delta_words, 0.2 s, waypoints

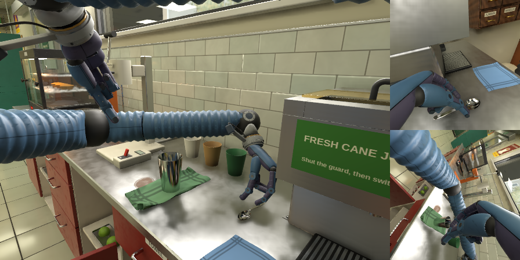R -161 91 436, 39 91 17, -41 0 91, 10, tips 17 24 144, 15 64 142, 6 34 81, -9 32 71. L 160 354 559, -36 86 -37, -78 -6 62, 14, tips 16 -19 145, 15 -62 142, 6 -36 80, -9 -31 71. Camera 1301, 0 27 96, 100 -1 0

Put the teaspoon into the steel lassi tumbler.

R right 0 close 1t498494498i500500500m500500500r500500500 L right 4 down 9 away 2 cw 1 close 2t499498500i499500500m500502500r500500500
